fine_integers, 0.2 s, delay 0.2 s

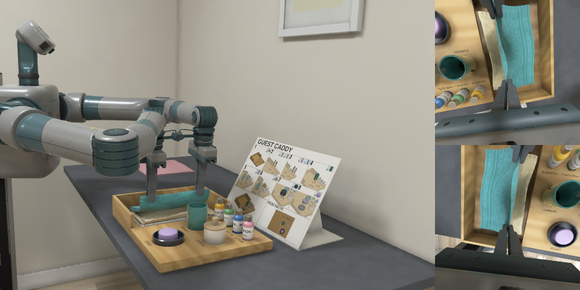R 466 -169 904, -3 9 -100, 36 -93 -10, 4. L 629 -107 905, -4 9 -100, -35 93 10, 4. Base. Camera 510 -1496 1324, 12 98 -18, 99 -12 3
46625,-16926,90361,-29922,-5551,255,447,62934,-10689,90478,5635,-30645,-1497,440,0,0,0

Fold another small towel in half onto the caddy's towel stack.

47405,-18907,87343,-29581,-5507,305,0,63652,-12607,87524,5611,-30651,-1963,0,-11,3,-2
